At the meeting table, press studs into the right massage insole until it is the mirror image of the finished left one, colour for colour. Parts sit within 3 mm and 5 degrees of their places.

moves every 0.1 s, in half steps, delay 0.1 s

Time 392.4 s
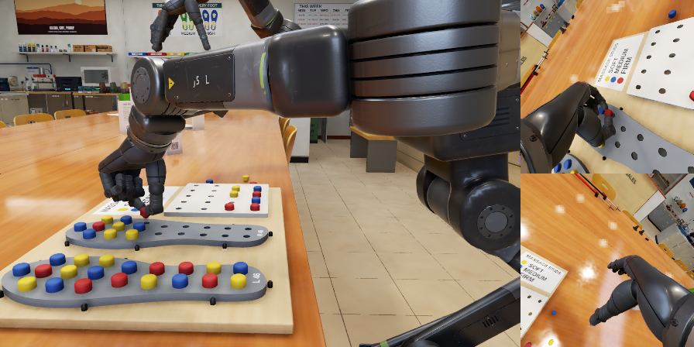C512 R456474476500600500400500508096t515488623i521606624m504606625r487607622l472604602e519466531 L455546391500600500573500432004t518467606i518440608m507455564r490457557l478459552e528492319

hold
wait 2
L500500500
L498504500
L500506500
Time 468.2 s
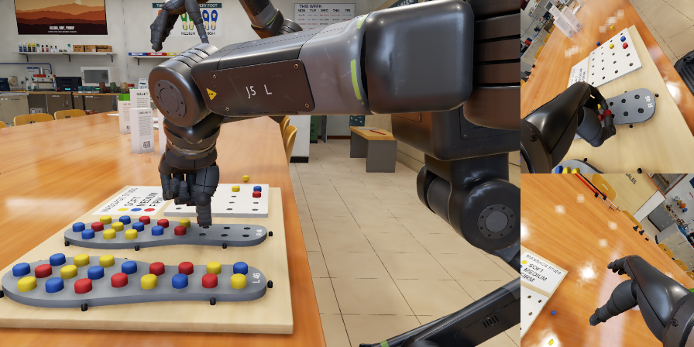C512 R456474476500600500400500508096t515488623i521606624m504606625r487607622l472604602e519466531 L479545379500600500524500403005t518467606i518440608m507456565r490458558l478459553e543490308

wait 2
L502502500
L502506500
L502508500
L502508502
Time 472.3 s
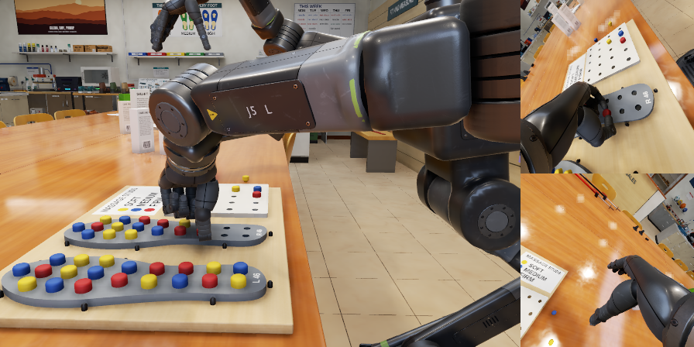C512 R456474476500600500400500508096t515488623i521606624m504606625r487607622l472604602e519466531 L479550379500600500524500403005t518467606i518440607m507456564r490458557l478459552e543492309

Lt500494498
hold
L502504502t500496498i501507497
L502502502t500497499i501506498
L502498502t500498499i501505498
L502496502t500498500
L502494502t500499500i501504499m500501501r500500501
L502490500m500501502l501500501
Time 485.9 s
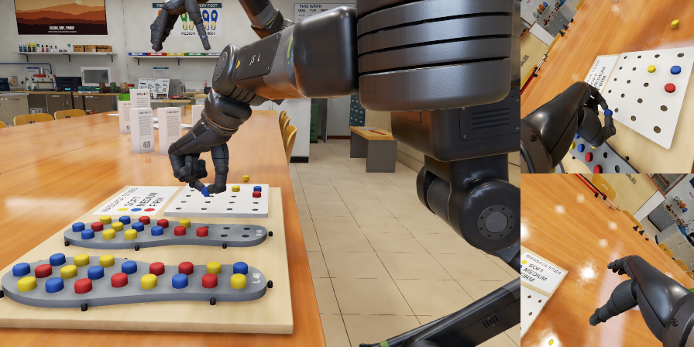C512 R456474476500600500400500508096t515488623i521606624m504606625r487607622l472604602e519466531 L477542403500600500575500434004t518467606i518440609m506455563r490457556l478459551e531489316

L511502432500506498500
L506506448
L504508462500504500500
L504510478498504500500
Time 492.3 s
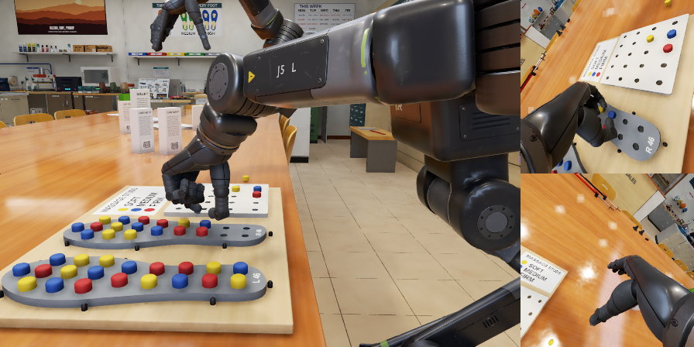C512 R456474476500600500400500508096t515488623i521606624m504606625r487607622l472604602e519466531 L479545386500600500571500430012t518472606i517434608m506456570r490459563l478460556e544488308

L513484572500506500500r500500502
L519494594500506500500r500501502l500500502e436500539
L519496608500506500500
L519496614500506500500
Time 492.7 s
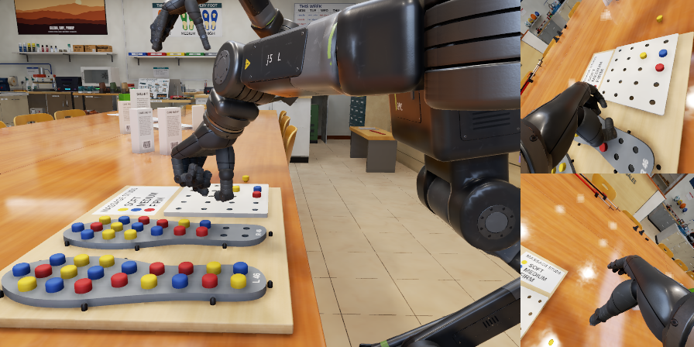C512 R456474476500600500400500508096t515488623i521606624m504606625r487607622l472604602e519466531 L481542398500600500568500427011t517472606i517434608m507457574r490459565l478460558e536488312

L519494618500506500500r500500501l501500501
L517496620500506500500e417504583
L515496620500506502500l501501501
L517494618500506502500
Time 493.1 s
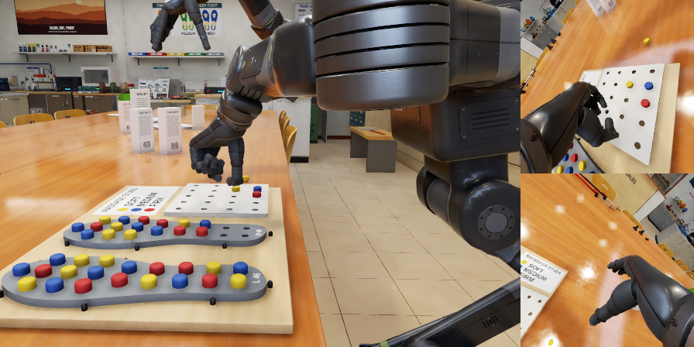C512 R456474476500600500400500508096t515488623i521606624m504606625r487607622l472604602e519466531 L484541420501600499565499424011t517472606i517434608m507457574r490460566l479460559e520489326

L519494614502506500500
L517496614502508500500e443504601
L517500616500508500500
L517500616500506502500
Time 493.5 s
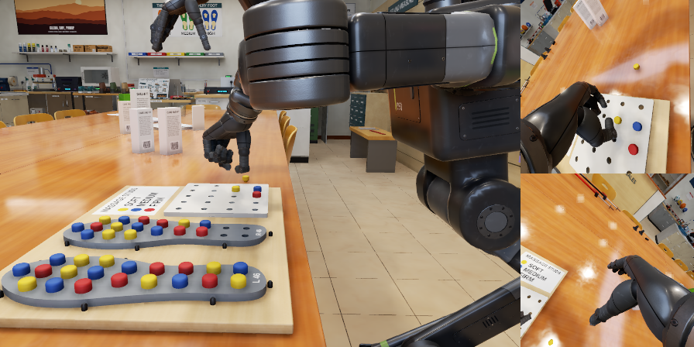C512 R456474476500600500400500508096t515488623i521606624m504606625r487607622l472604602e519466531 L487541443501600500562500422011t517472606i517434608m507457574r490460566l479461560e507490345

L517498612500506502500
L517498602502506500500e477502598
L517498592502506500500
L515504576502506502500
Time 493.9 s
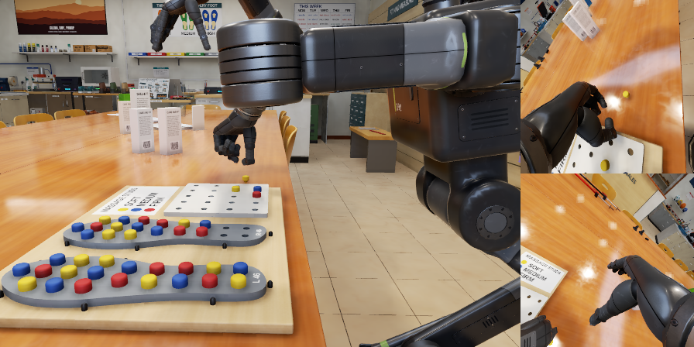C512 R456474477500600500400500508096t515488623i521606624m504606625r487607622l472604602e519466531 L490541465500600499558499419011t517472606i517434608m507457574r490460566l479461560e500491366

L513514562
L508524538
L504528518
L500528502500500500500
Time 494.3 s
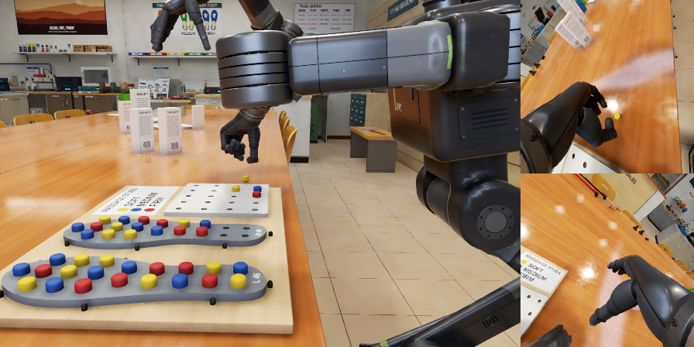C512 R456474477500600500400500508096t515488623i521606624m504606625r487607622l472604602e519466531 L492544478500600500556500417011t517472606i517434608m507457574r490460566l479461560e499493378

L502522496
L502514496
L502510498
L500506498
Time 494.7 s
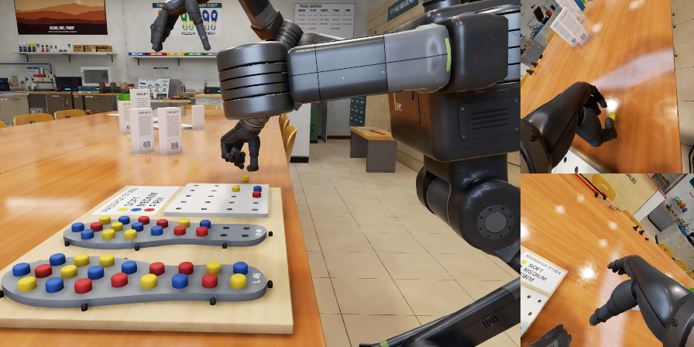C512 R456474477500600500400500508096t515488623i521606624m504606625r487607622l472604602e519466531 L492549478500600499556500417011t517472606i517434608m507457574r490460566l479461560e499496379

L500504498
hold
L502500498
hold
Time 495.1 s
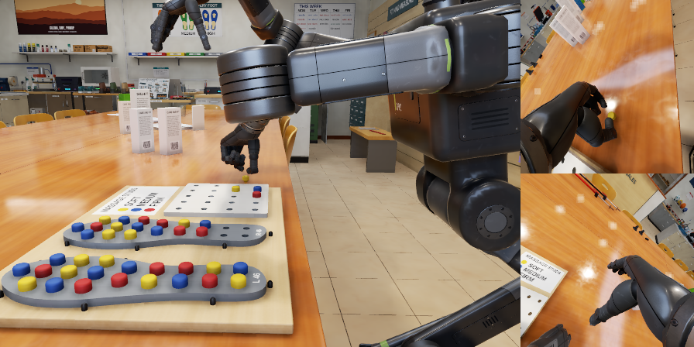C512 R456474477500600500400500508096t515488623i521606624m504606625r487607622l472604602e519466531 L492550478500600500556500417011t517472606i517434608m507457574r490460566l479461560e499496379

hold
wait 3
L502496496
hold
hold
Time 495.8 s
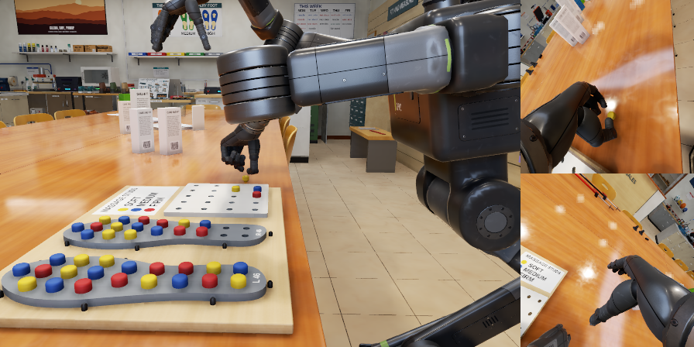C512 R456474477500600500400500508096t515488623i521606624m504606625r487607622l472604602e519466531 L492550478500600500556500417011t517472606i517434608m507457574r490460566l479461560e499497379

L500498498
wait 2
L504502498
L506506498
L506510496
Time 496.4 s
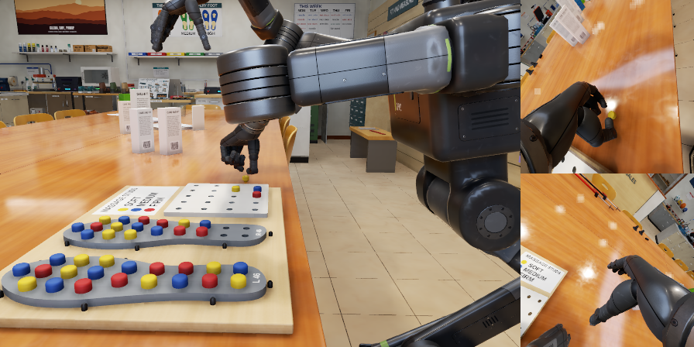C512 R456474477500600500400500508096t515488623i521606624m504606625r487607622l472604602e519466531 L492550478500600500556500417011t517472606i517434608m507457574r490460566l479461560e499497378

L504512496e500502498
L502512498
L500510500
hold
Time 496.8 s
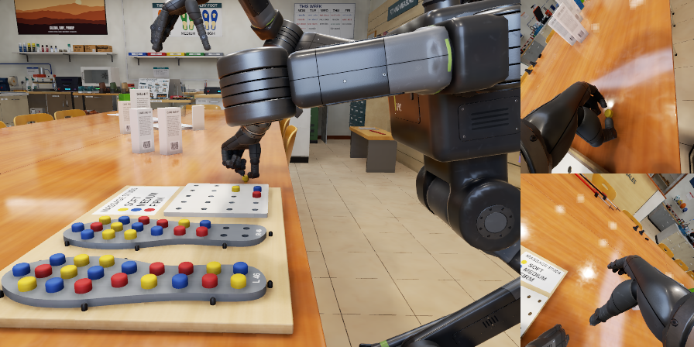C512 R456474477500600500400500508096t515488623i521606624m504606625r487607622l472604602e519466531 L492553477500600500556500417011t517472606i517434608m507457574r490460566l479461560e500497378

L502502498
hold
hold
hold
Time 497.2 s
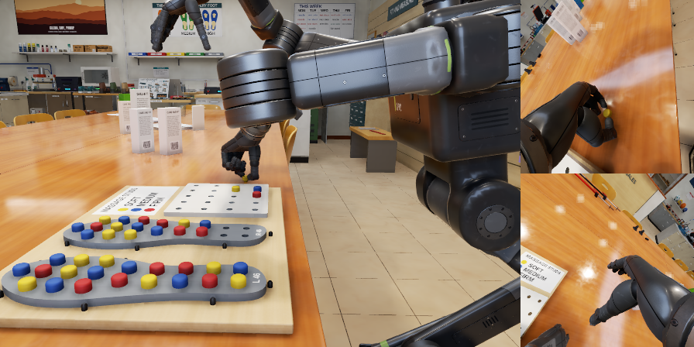C512 R456474477500600500400500508096t515488623i521606624m504606625r487607622l472604602e519466531 L492554477500600500556500417011t517472606i517434608m507457574r490460566l479461560e500498378

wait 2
Lt500495500i500505500
hold
Li500505500
Li500505500
Lt500502500i500501500
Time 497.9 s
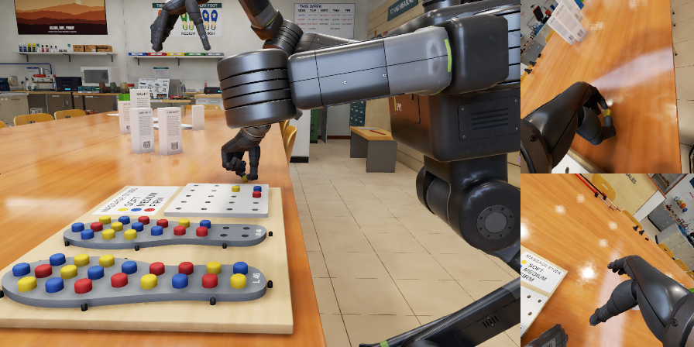C512 R456474477500600500400500508096t515488623i521606624m504606625r487607622l472604602e519466531 L492554477500600500556500417005t517468606i518439608m507457574r490460566l479461560e500498378

Lt501500499i501503498m500500499r500500498l500500498
Lt501497498i501503497m500500497r500500497
Ll501500497
Lt500495498i500504499m500500497r500500497
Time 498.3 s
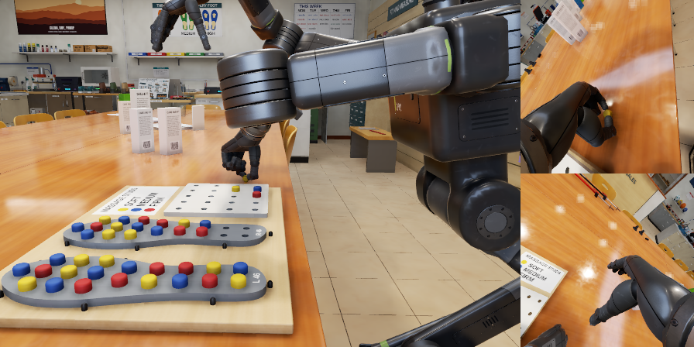C512 R456474477500600500400500508096t515488623i521606624m504606625r487607622l472604602e519466531 L492554477500600500556500417005t518468606i518440607m507457572r490460564l479461558e500498378

Lm500500497r500500497l501499497
Lt500498499i501504499m500500497r500500497
Lt500499500i501503499m500500497r500500497l500500498
Lr500499498l500499499
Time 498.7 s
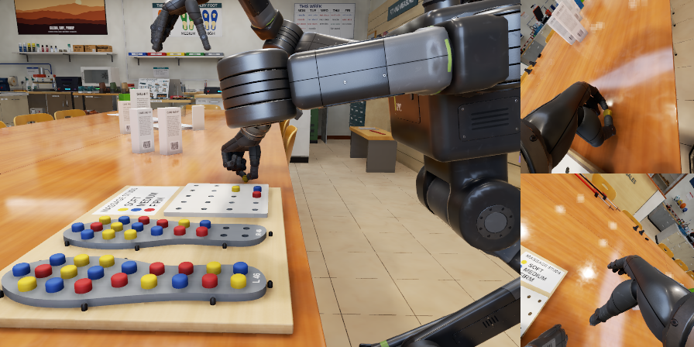C512 R456474477500600500400500508096t515488623i521606624m504606625r487607622l472604602e519466531 L492554477500600500556500417004t518467606i518440608m507457568r490460561l479460555e500498378

hold
Ll500499500
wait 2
Li500504498
Lt500498499m500499499r500499499l500500499
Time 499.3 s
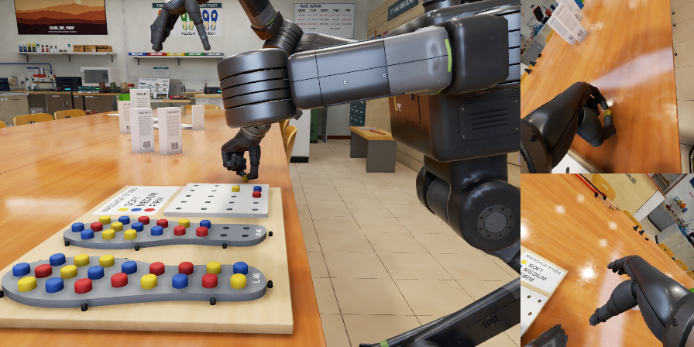C512 R456474477500600500400500508096t515488623i521606624m504606625r487607622l472604602e519466531 L492553477500600500556500417004t518467606i519440608m507457567r490459559l479459554e500498378

Li501505498m500499498r500499498
Lt500497498i501506497m500499498l500499498
Lt500496498m500499498r500499498
Lm500500498
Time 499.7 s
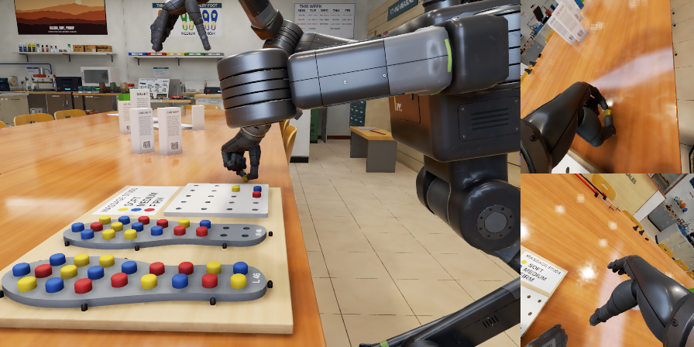C512 R456474477500600500400500508096t515488623i521606624m504606625r487607622l472604602e519466531 L492553477500600500556500417005t518467606i518440608m507455565r490458558l478459552e500498378

Lt500497498l500500499
L502496500t500495498i501507497m500500499
L502492500t500494497i502508496r500499499
L502486500t500495498
L502478498t500498499i501505498
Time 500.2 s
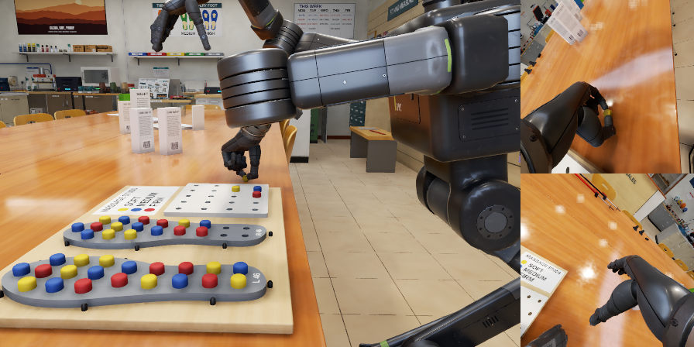C512 R456474477500600500400500508096t515488623i521606624m504606625r487607622l472604602e519466531 L492553478500600499556500417005t518467606i518440608m507455563r490457557l478459551e500498378

L504472498i500504498r499501500
L504466498m500500501r500501501l501500501
L502458494
L500454484m500501502r500500501
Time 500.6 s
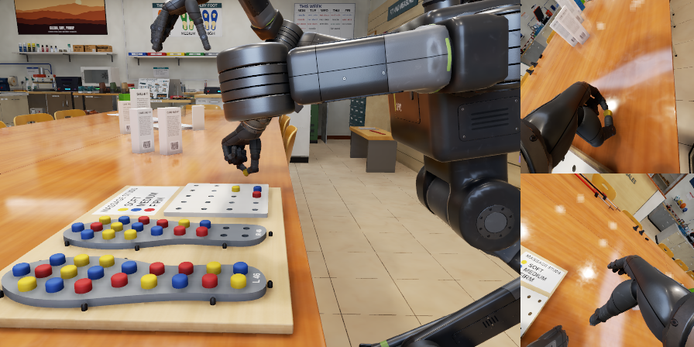C512 R456474477500600500400500508096t515488623i521606624m504606625r487607622l472604602e519466531 L493549477500600500556500417005t518468606i518440608m507455563r490457556l478459551e499495378

L498462456500502500500
L497476428500506500500e507480428
L495488408500508500500
L493496404500510500500
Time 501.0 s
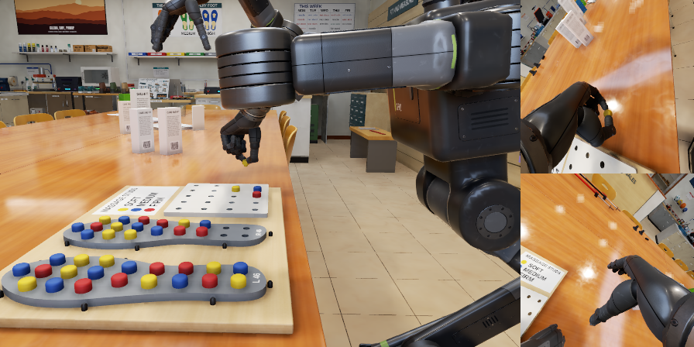C512 R456474477500600500400500508096t515488623i521606624m504606625r487607622l472604602e519466531 L492542470500600500555500416004t518468606i518440608m507456565r490457557l479459552e500491371

L495500400500510498500
L495500394500510498500
L497500390500510500500e545492390
L497502388500510500500
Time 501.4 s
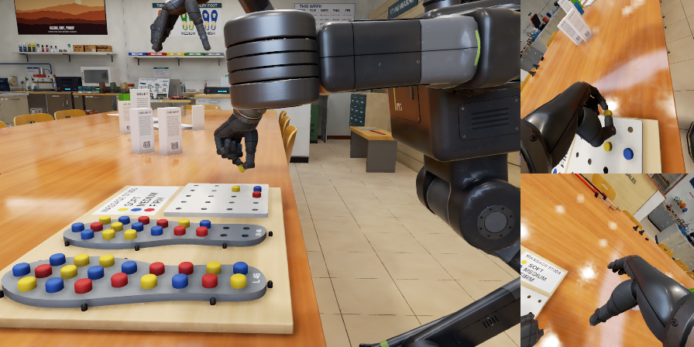C512 R456474476500600500400500508096t515488623i521606624m504606625r487607622l472604602e519466531 L491542451500600500550500413004t518468606i518440608m507456565r490457557l479459552e505491351

L495500390500510500500
L493498390498510498500
L493496396498510500500
L491498400500510500500t499498499
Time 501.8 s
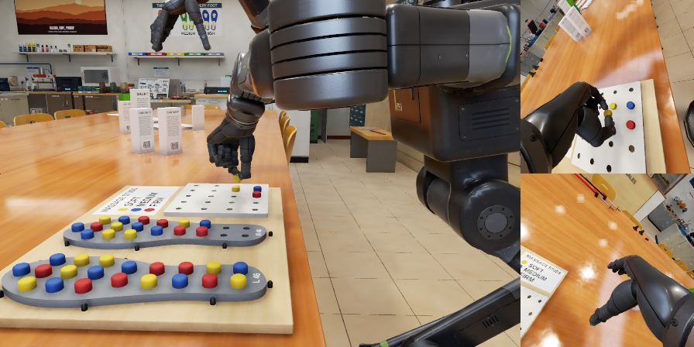C512 R456474476500600500400500508096t515488623i521606624m504606625r487607622l472604602e519466531 L490542430500600500544500410004t518468606i518440608m507456565r490457558l479459552e516489331

L493498398500510500500e571490431
L495496396500510498500
L495494394498510500500
L495498398498510500500
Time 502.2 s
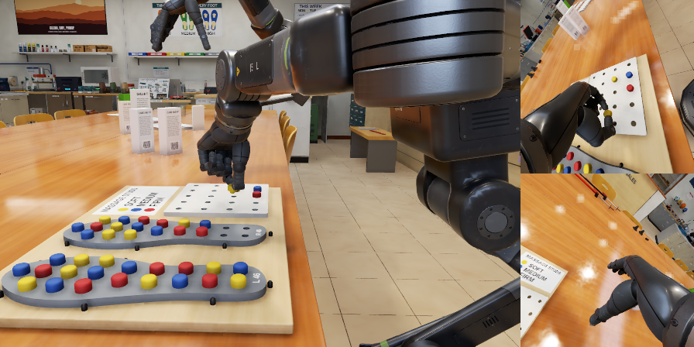C512 R456474476500600500400500508096t515488623i521606624m504606625r487607622l472604602e519466531 L488542410500600500538500407004t517468607i518440608m507456565r490457557l479459552e530488317

L493498402498512500500
L495498408500512500500
L499500422500510500500
L501502434500510500500
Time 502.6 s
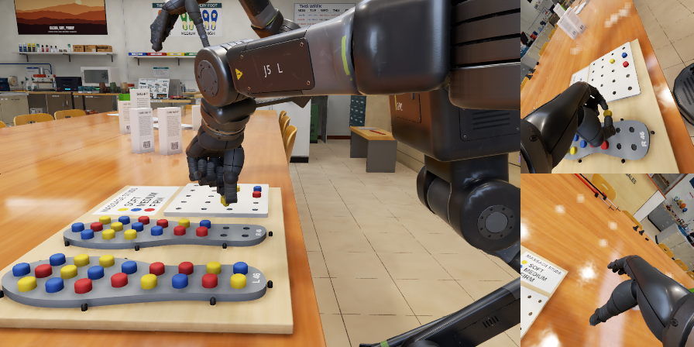C512 R456474476500600500400500508096t515488623i521606624m504606625r487607622l472604602e519466531 L487542391500600500531500405004t517468607i518440608m507456565r490457558l479459552e543488309

L502504448498510500500
L500506462498510500500
L502510478498510500500
L502512492
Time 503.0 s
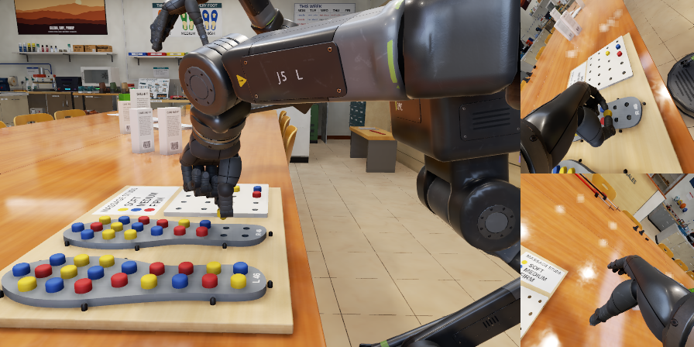C512 R456474476500600500400500508096t515488623i521606624m504606625r487607622l472604602e519466531 L487543379500600500525500403004t517468607i518440608m507456565r490457557l479459552e549488306

L504512498500504500500
L504508502
hold
L502500502
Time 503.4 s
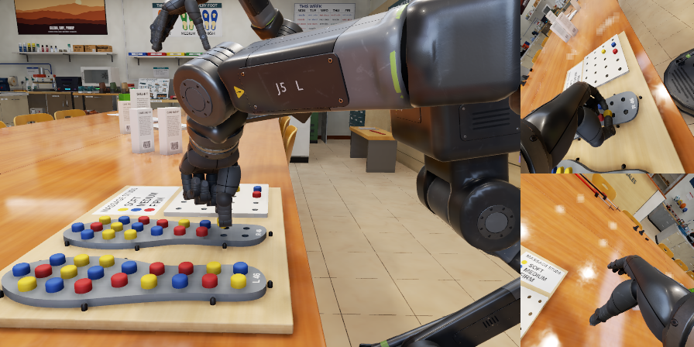C512 R456474476500600500400500508096t515488623i521606624m504606625r487607622l472604602e519466531 L487545378500600500521500402004t517468607i518440608m507456565r490457558l479459552e549489306

hold
hold
L500498502
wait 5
L502498504
hold
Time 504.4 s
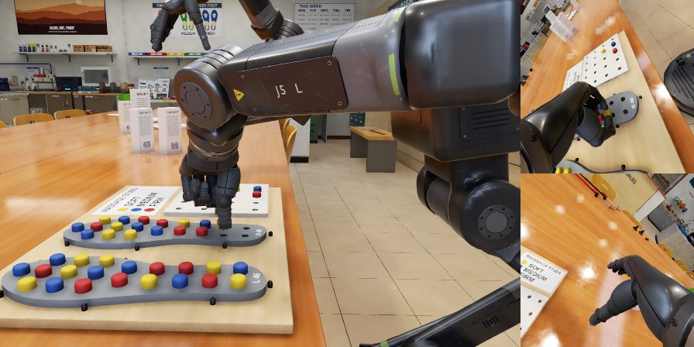C512 R456474476500600500400500508096t515488623i521606624m504606625r487607622l472604602e519466531 L487546378500600500521500402004t517468607i518440608m507456565r490457558l479459552e549489306

hold
hold
L504500502
L504504502
L504508502
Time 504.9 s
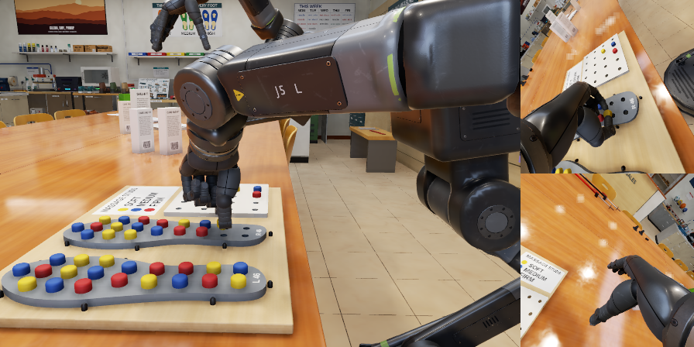C512 R456474476500600500400500508096t515488623i521606624m504606625r487607622l472604602e519466531 L487546378500600500521500402004t517468607i518440608m507456565r490457558l479459552e549489306

L502508502
L500506500
L500504500
hold
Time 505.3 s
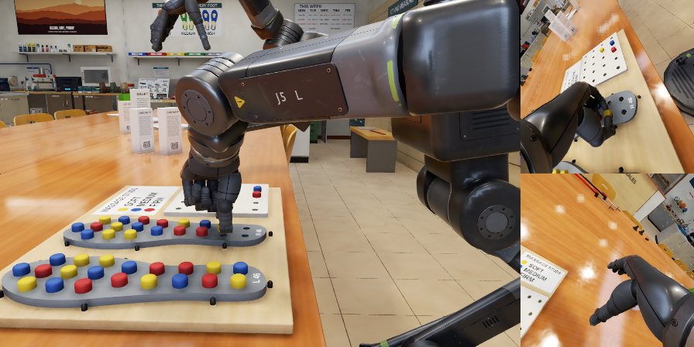C512 R456474476500600500400500508096t515488623i521606624m504606625r487607622l472604602e519466531 L487548378500600500521500402004t517468607i518440608m507456565r490457558l479459552e549489306

hold
L502498502
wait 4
L500498504
L500500504
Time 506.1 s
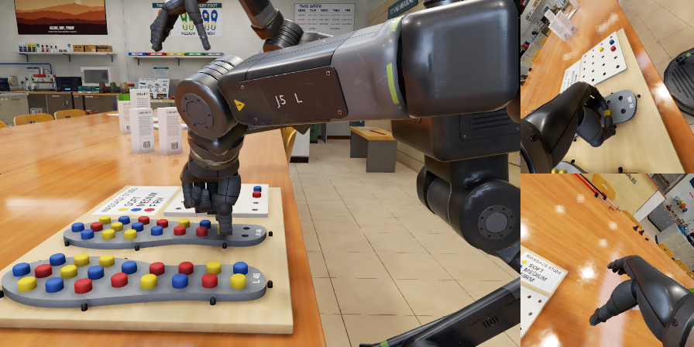C512 R456474476500600500400500508096t515488623i521606624m504606625r487607622l472604602e519466531 L487548378500600500521500402004t517468607i518440608m507456565r490457557l479459552e548490306

L500504504
L500506504t501497498
L500508504t501496498i501505498m500499499r500500499
L500510504i501506497m500499498l500500499
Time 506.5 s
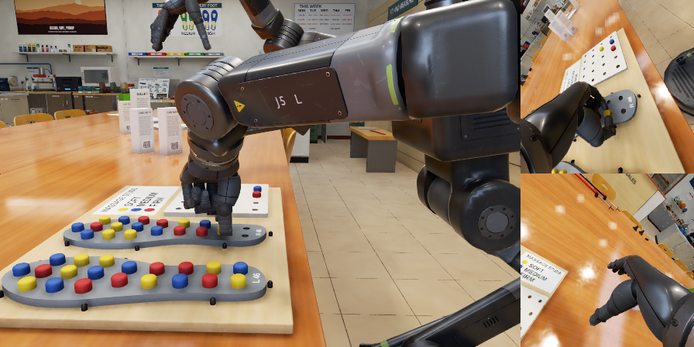C512 R456474476500600500400500508096t515488623i521606624m504606625r487607622l472604602e519466531 L487549378499600500521500402005t518468606i518441608m507456565r490457557l479459552e548490306

L500512504t500494497
L500510502i501507496
L500512502t500493497r500499499
L498512504e494496502
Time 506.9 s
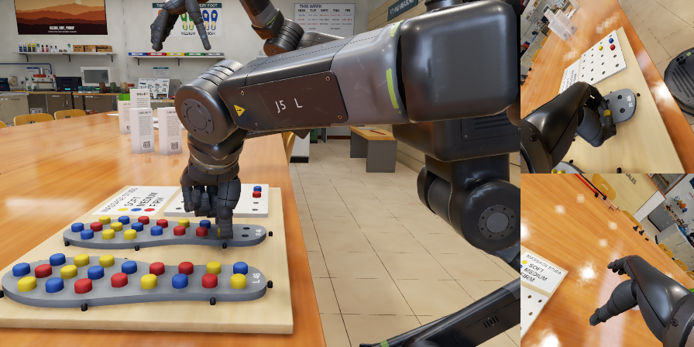C512 R456474476500600500400500508096t515488623i521606624m504606625r487607622l472604602e519466531 L487550378499600500521500402005t518468606i518440608m507455563r490457557l478459551e548490306

L498512504
hold
hold
hold
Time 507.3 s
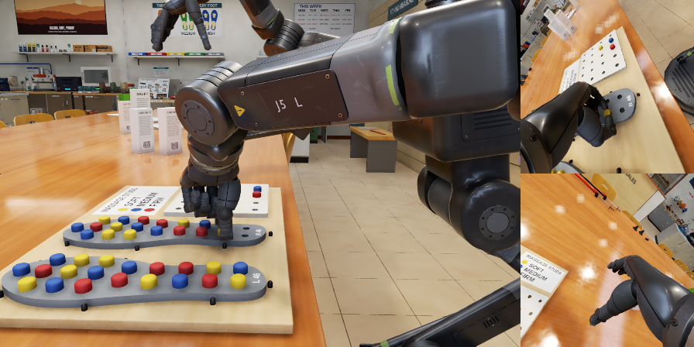C512 R457474476500600500400500508096t515488623i521606624m504606625r487607622l472604602e519466531 L487550378499600500521500402005t519468606i518440607m507455563r490457556l478459551e548489306

L500506502t500495498i501506498
L500504502t500498499i500502499
L500502504t500501500i500499500
L500500504t500502500
L500498504t500503501i500498500
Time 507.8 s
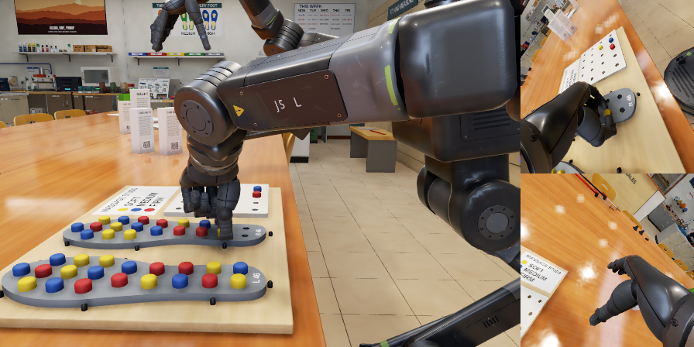C512 R456474476500600500400500508096t515488623i521606624m504606625r487607622l472604602e519466531 L486550378500600500521500402005t519468605i518440607m507455563r490457556l478459551e548489306

L502496504t499503501i499497500
L504490504t499503501
L504484502t499502500i500498500
L502476502i500498500m500500501r500501501l500500501
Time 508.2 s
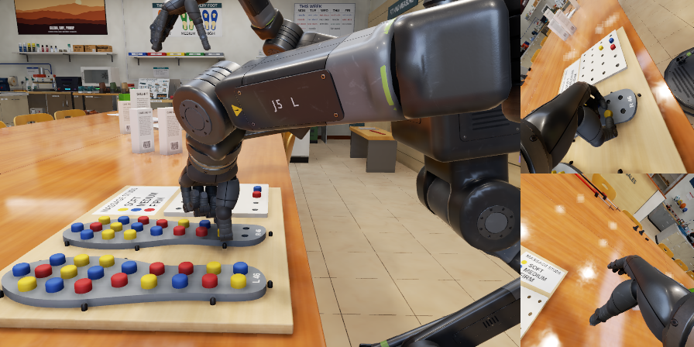C512 R456474476500600500400500508096t515488623i521606624m504606625r487607622l472604602e519466531 L486550379500600500521500402010t519471606i518437607m507455563r490457556l478459551e548489306

L504472506t500499500m500501505r500502503l500500503
L506468514500496500500m500502507r500503504l500501503
L508466526500494500500t500499500m500501507r500502506l501502505
L512472550500490500500t499500500m500500506r500500504l500501503
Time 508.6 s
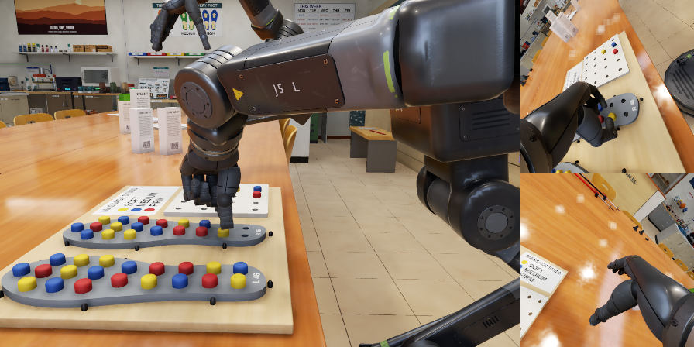C512 R456474476500600500400500508096t515488623i521606624m504606625r487607622l472604602e519466531 L487545380500600500522500402011t518472606i518435607m507456568r490459559l478459553e548488306

L517482572500488500500r500500503l500500503
L523492594500488500500r500500502l500500502
L525496604500488500500r500500502
L527498612500486500500r500500502l501501502e430496541
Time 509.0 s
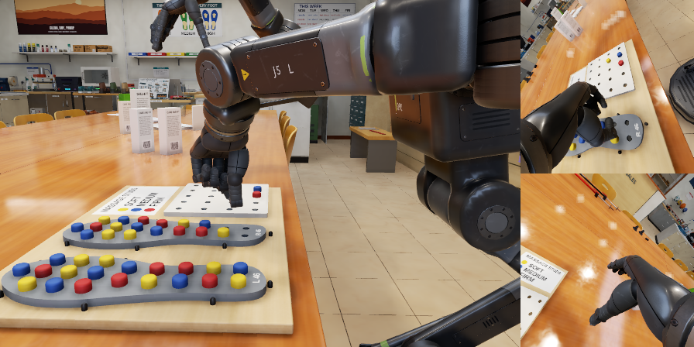C512 R456474476500600500400500508096t515488623i521606624m504606625r487607622l472604602e519466531 L489541392500600500529500404011t517471606i518435607m507456573r490460564l478460557e543488308

L525498610500486500500r500500502
L527498604500486500500
L525500592500486500500
L523500578502486500500
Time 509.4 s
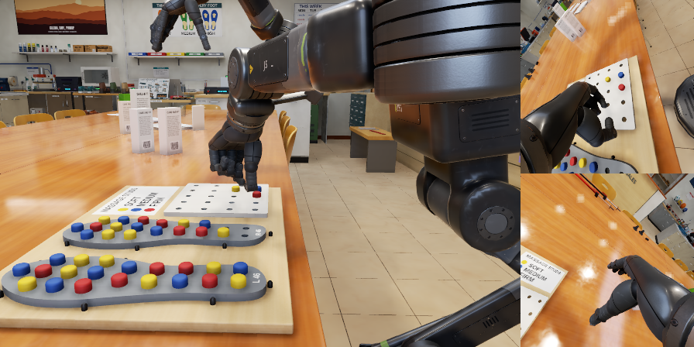C512 R456474476500600500400500508096t515488623i521606624m504606625r487607622l472604602e519466531 L494541412500600499537499407011t517472606i518435607m507456574r490460566l479461559e529488317

L519502566502486500500
L518508550500488500500
L514514538500490500500
L510520520
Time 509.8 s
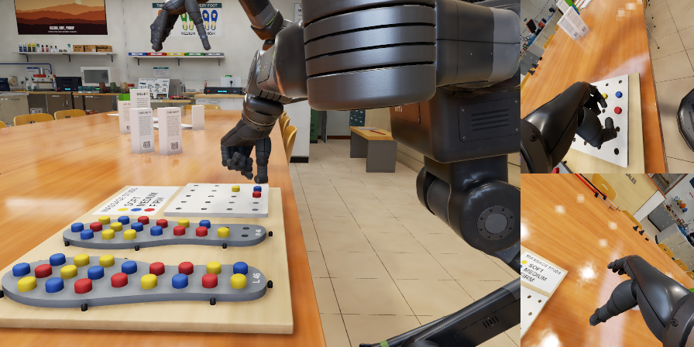C512 R456474476500600500400500508096t515488623i521606624m504606625r487607622l472604602e519466531 L498542426500600500545500411011t517472606i518435607m507456574r490460566l479461559e520489326

L506522508
L504522500
L502518500
L502514500
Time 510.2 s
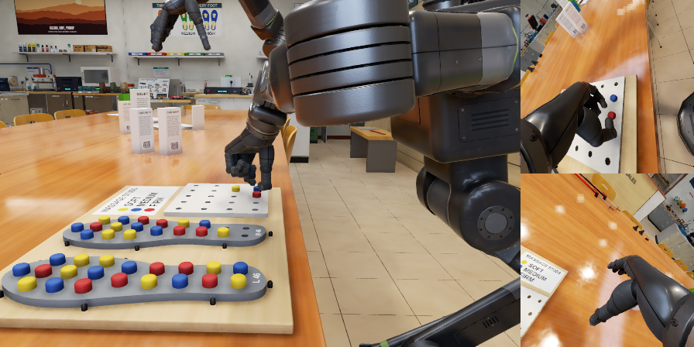C512 R456474476500600500400500508096t515488623i521606624m504606625r487607622l472604602e519466531 L499547428500600500547500412011t517472606i518435607m507456574r490460566l479461559e518492329

L502512500
L502508500
L502504500
hold
